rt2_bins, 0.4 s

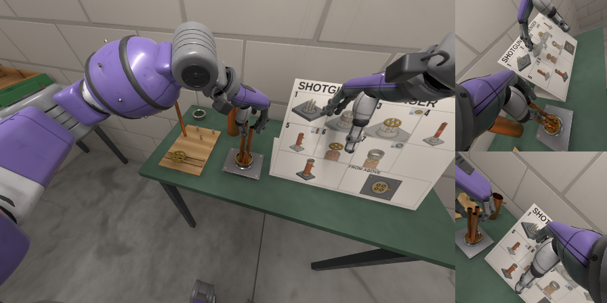R 487 -131 232, 0 0 -100, 97 26 0, 96, tips 15 -12 123, 21 106 124, 4 106 125, -13 107 122. L 482 52 181, 8 -4 -100, -70 70 -9, 21, tips 15 -29 124, 24 -65 125, 6 -65 125, -10 -40 63. Head 17 50. Camera 172 23 451, 62 19 -76, 29 -96 0

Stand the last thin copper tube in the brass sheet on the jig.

0 128 128 128 128 128 128 0 128 128 128 128 128 128 128 128 128 128 128 128 128 133 147 128 128 128 200 128 128 128 128 128 128 128 128 128 128 128 128 128 128
